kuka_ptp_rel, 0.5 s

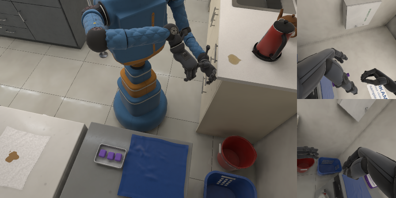R joints 115 20 -102 103 -118 71 -96, 550 -11 1167, 17 2 -99, 98 13 17, 0, tips 15 42 123, 24 52 125, 6 52 125, -13 51 121. L joints 10 18 -16 99 141 -24 -7, 527 121 1089, 15 -87 47, -99 -17 1, 89, tips 17 6 124, 28 -99 125, 6 -100 125, -17 -100 121. Torso joints 422. Camera 939 -480 1888, -45 28 -85, 54 84 -1

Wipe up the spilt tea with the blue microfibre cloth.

R: PTP_REL {A1 -1.55, A2 3.86, A3 -3.02, A4 0.83, A5 0.01, A6 9.34, A7 12.62}
R: GRIP(9.9)
R: SET_thumb({thumb_x 0.2, thumb_y -10.2, thumb_z 0.9})
R: SET_index({index_x 0.5, index_y 8.3, index_z 0.6})
R: SET_middle({middle_x 0.0, middle_y 7.7, middle_z 0.8})
R: SET_ring({ring_x -0.8, ring_y 7.4, ring_z -0.1})
L: PTP_REL {A1 -0.03, A2 0.02, A3 0.05, A4 0.00, A5 0.03, A6 -0.05, A7 0.00}
L: GRIP(89.4)
